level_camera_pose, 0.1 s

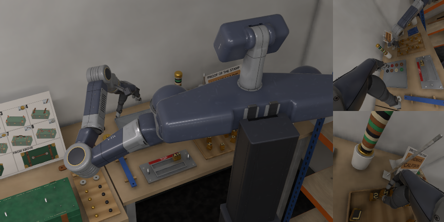R 171 1302 1464, 0 100 0, 21 0 98, 10, tips 15 29 125, 15 65 126, 7 43 74, -10 40 66, -22 39 60. L -142 1042 1207, 0 100 0, -62 0 -79, 96, tips 15 12 123, 21 -106 124, 4 -106 125, -13 -107 122, -28 -104 102. Base. Camera 2147, 0 66 75, 100 0 0
R543826616500600500521500598010t500500500i500500500m500500500r500500500l500500500 L465760552500600500438500421096t500500500i500500500m500500500r500500500l500500500 B500500500

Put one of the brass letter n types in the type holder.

R543828616500600500522500598010t500501500
